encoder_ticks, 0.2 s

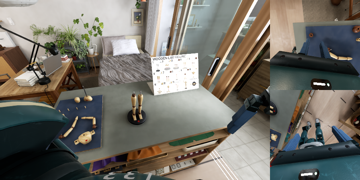R joints 94 37 -60 121 -69 116 -90, 326 -133 363, 0 0 -100, 0 -100 0, 110. L joints 78 131 -122 136 -137 74 139, 67 520 74, -19 37 -91, 88 47 1, 34. Torso joints 491. Base. Head 31 38. Camera 102 44 571, 67 41 -62, 52 -86 0
3118,2466,1369,3424,1265,3363,1024,110,2935,3533,656,3600,487,2887,3628,34,491,0,0,2048,2403,2485

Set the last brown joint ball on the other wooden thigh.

3117,2466,1369,3424,1264,3363,1023,110,2934,3542,612,3574,458,2855,3650,34,491,0,0,2048,2403,2485
